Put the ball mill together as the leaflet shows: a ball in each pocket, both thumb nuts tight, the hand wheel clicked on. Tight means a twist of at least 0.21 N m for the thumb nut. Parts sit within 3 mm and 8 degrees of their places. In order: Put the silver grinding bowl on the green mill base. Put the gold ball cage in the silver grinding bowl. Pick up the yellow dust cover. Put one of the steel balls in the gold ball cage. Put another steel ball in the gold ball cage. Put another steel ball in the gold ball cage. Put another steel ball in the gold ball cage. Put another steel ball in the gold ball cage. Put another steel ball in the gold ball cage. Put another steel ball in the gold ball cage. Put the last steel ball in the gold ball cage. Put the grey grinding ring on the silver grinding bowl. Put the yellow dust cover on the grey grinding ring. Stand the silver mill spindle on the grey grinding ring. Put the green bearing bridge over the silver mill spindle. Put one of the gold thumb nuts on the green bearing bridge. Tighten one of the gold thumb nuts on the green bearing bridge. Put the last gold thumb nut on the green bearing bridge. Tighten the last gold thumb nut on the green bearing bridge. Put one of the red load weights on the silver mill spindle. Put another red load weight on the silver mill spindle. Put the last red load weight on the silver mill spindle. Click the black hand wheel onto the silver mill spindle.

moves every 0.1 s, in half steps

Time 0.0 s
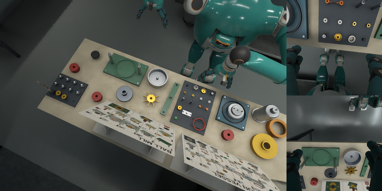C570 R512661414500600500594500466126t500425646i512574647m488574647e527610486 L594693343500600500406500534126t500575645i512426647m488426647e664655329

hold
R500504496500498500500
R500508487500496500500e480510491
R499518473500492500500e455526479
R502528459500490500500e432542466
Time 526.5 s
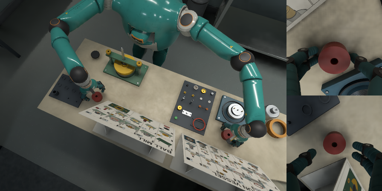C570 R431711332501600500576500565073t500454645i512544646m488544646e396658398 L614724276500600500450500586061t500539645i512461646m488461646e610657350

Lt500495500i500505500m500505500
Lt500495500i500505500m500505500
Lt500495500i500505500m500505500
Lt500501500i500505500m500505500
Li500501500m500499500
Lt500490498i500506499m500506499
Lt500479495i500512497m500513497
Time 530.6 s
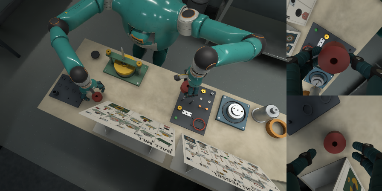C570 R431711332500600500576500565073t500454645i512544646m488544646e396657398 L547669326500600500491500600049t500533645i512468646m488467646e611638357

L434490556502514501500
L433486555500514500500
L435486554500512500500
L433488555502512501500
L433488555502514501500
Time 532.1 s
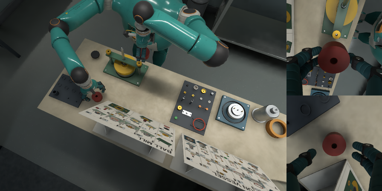C570 R431714333501600500576500565073t500454645i512544646m488544646e396658398 L498663367500600500524500597049t500533645i512468646m488467646e565627339

R499522502 L458496529500504500500e451488501
R499520502 L461496526e457490502
R502520501 L465498523e461490504
R501530503 L468504521e463496503
R501518498 L472496518499500502500
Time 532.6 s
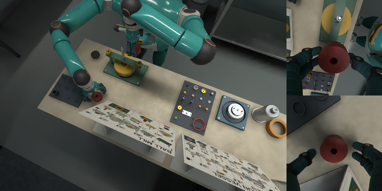C570 R431720333501600500576500565073t500454645i512544646m488544646e395661398 L488664374500600500525500597049t500533645i512468646m488467646e553624340

R500520500 L475500515
R500514500 L479500512
R500512500 L482498509
R500510500 L488496508
R501506498 L491496505
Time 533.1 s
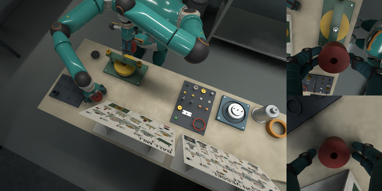C570 R431723333501600500576500565073t500454645i512544646m488544646e395664398 L483664376500600500525500597049t500533645i512468646m488467646e547624341

R501502498
L499498502
hold
hold
L495496502
L489496504
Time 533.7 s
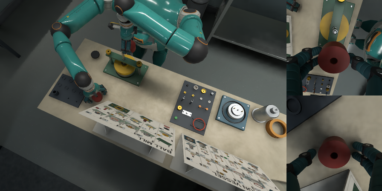C570 R431724333501600500576500565073t500454645i512544646m488544646e395664398 L482664377500600500525500597049t500533645i512468646m488467646e546624341

L482496505
L478496505
L474496508
L472496509
L473496510
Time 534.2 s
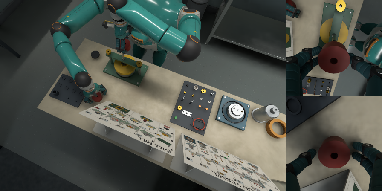C570 R431724333501600500576500565073t500454645i512544646m488544646e395664398 L476664379500600500525500597049t500533645i512468646m488467646e540623343

L476496509
L481500507
L487504505
L493506501
L498504499
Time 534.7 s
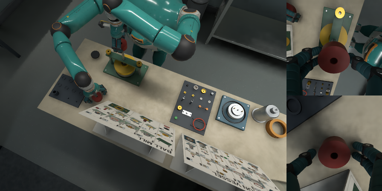C570 R431724333501600500576500565073t500454645i512544646m488544646e395664398 L472665380500600500525500597049t500533645i512468646m488467646e535624344

Le504496500
hold
hold
hold
L500498500
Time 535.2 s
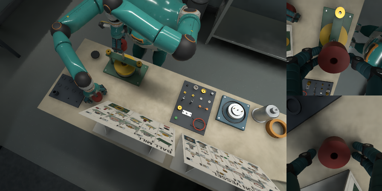C570 R431724333501600500576500565073t500454645i512544646m488544646e396663398 L472666380500600500525500597049t500533645i512468646m488467646e536623344

L500500500
L500504500
L500506500
L502508501
L502508501
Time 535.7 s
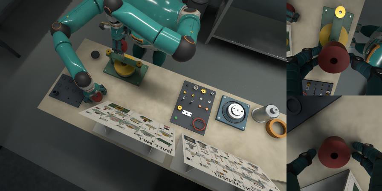C570 R431724333501600500576500565073t500454645i512544646m488544646e396663398 L472668380500600500525500597049t500533645i512468646m488467646e536624343

L500508500
L500508500
L500508500
L501508498
L500508500
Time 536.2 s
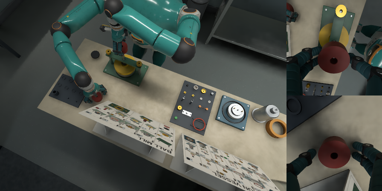C570 R431724333501600500576500565073t500454645i512544646m488544646e396663398 L472671380500600500525500597049t500533645i512468646m488467646e536626342

L500510500
L502508501
L502508501
L500508500
L500508500
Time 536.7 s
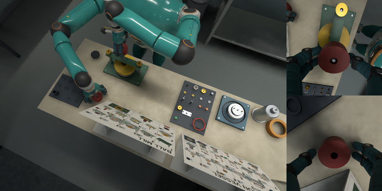C570 R431724333501600500576500565073t500454645i512544646m488544646e396663398 L472674380500600500525500597049t500533645i512468646m488467646e536628342

L499506502
L499508502
L500508500
L500508500
L500508500
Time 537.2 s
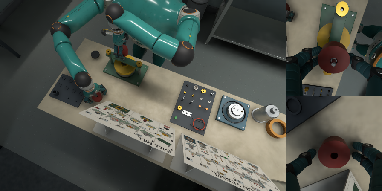C570 R431724333501600500576500565073t500454645i512544646m488544646e396663398 L472677380500600500525500597049t500533645i512468646m488467646e535629341

L501508503
L501508503
L500508500e502500501
L500510500e502498501
L500508500
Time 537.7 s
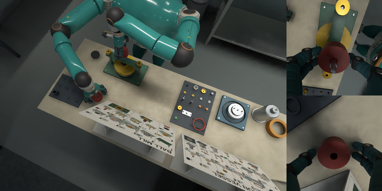C570 R431723333501600500576500565073t500454645i512544646m488544646e395664398 L472681380500600500525500597049t500533645i512468646m488467646e535630340

L497504501
L500510500
L500508500
L502508501
L502508501
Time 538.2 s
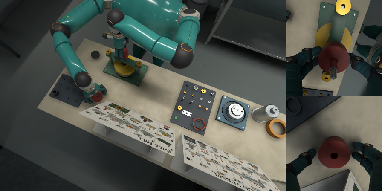C570 R431724333501600500576500565073t500454645i512544646m488545646e395664398 L472683380500600500525500597049t500533645i512468646m488467646e535631340

L500508500
L500508500
L500508500
L500508500
L500508500
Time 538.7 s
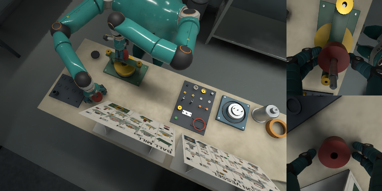C570 R431724333501600500576500565073t500454645i512544646m488545646e395664398 L472687380500600500525500597049t500533645i512468646m488467646e535633339

L500508500
L500510500
L500508500
L502508501
L502508501
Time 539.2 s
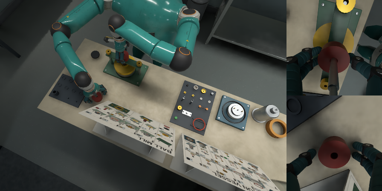C570 R431724333501600500576500565073t500454645i512544646m488545646e395664398 L472690380500600500525500597049t500533645i512468646m488467646e535635339

L500508500
L499508502
L499508502
L500508500
L500496500
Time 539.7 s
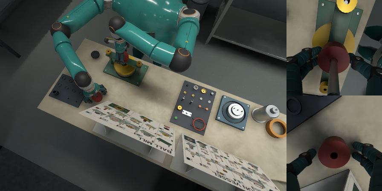C570 R431724333501600500576500565073t500454645i512544646m488545646e395664398 L472692380499600500525500597048t500533645i512468646m488467646e534636338

hold
hold
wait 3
L500498500
Rt500505500i500495500m500495500 L500502500t500481496i500515497m500515497
R499500502 Lt500494499i500505499m500505499
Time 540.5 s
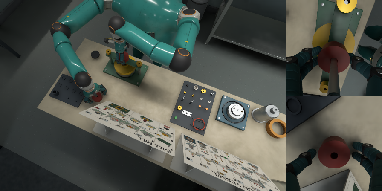C570 R431724333501600500576500565072t500455645i512544646m488544646e395664398 L472692380499600500525500597049t500533645i512468646m488467646e534636338

Rt500506500i500495500m500495500 L502502501t500501500i500499500m500499500
Rt500505500i500495500m500495500 Lt500502500i500498500m500498500
Rt500505500i500495500m500495500 Lt500503500i500497500m500497500
Rt500505500i500495500m500495500 Lt500504500i500496500m500496500
Rt500505500i500495500m500495500 Lt500511500i500488500m500489500
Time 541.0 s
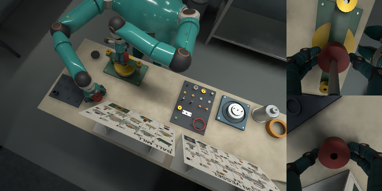C570 R431724333501600500576500565056t500463645i512536646m488536646e395664398 L472692380500600500525500597056t500537645i512464646m488464646e534636338

Rt500500501i500495500m500495500 Lt500509500i500490500m500491500
Rt500499500i500495500m500495500 Li500493500
Rt500501500i500500501m500500501 Li500498500m500498500
Rt500511498i500495499m500494499
Rt500521495i500487497m500487497
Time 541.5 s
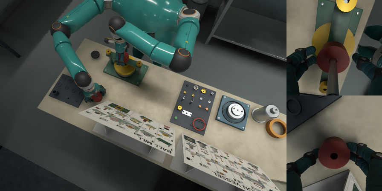C570 R431724333501600500576500565051t500465645i512533647m488533647e395664398 L472692380500600500525500597074t500546645i512455646m488455646e534636338

Rt500527492i500481495m500480495
hold
Rt500526492i500480495m500479495 L500500500
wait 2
R501492498 L500492500
R501486498 L500482500
R501476498 L500468500
R500468500 L504458500
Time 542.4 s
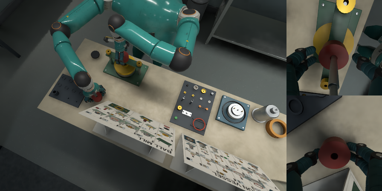C570 R431722333501600500576500565049t500466645i512532646m488533646e395663398 L472688380500600500525500597074t500546645i512455646m488455646e535635339

R500458500 L518452495
R500452500 L534450489
R500448500 L555454486
R501444503 L569462484500498500500
R505438504500502500500 L578472479500494500500e581486496
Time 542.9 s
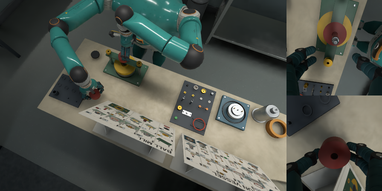C570 R431710333501600500576500565049t500466645i512532646m488533646e396657398 L483676377499600500525500597074t500546645i512455646m488455646e546630338

R509434509500504500500 L578478475501492498500e587490498
R516426514500506500500 L581484469499488497500
R521426521502508501500 L584490466499482497500
R525420523500510500500 L584488466500480500500
R528428526500510500500 L583490468500480500500
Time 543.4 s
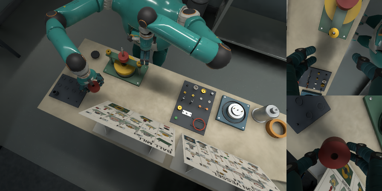C570 R435693336500600500579500561049t500466645i512532646m488533646e397647399 L502672369499600500514501599074t500546645i512455646m488455646e572630339

R528432526500510500500e508460506 L581490467501482498500e596506527
R530432525500512500500e512446508 L578492466501482498500e593506532
R538436528500514500500 L572492468501482498500
R545438532500512500500e518446508 L564494470498484499500
R548450534503512499500e520446509 L557494473498486499500e560510532
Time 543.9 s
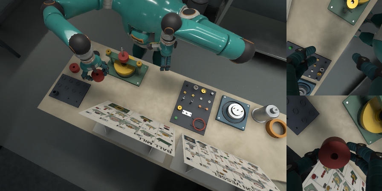C570 R445674344500600499586500551049t500466645i512532646m488533647e400635401 L525670359499600500495500600074t500546645i512455646m488455646e596633347

R552456535501514498500e519456507 L552492478500486500500e553504533
R556462535500514500500e522466501 L545492479500488500500e545502532
R556474532502514501500e521478497 L540498481501490498500
R552476531500512500500e521480497 L534496485501492498500
R549476532500510500500e518478499 L527494488498494499500
